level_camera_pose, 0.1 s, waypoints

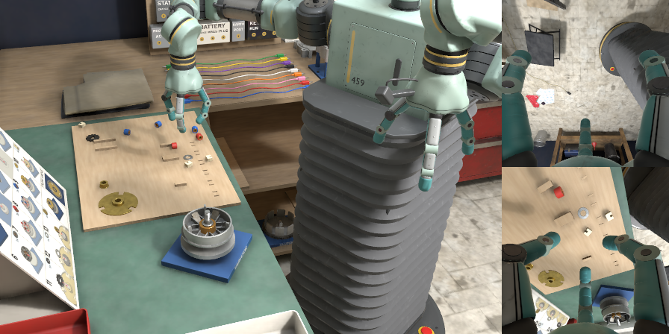R -152 685 1271, 0 100 -1, 80 0 -60, 61, tips 0 -46 147, 30 17 147, -30 17 147. L 286 468 771, 0 100 0, -73 0 68, 142, tips 0 82 147, 71 -41 147, -71 -41 147. Base. Camera 1601, 1 54 84, 100 -2 0
R462671568500600499580500440061t500500500i500500500m500500500 L572617443500600500427500568142t500500500i500500500m500500500 B500500500

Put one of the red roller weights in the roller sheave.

R456683601500600500584500446034t500521500i489494500m510494500
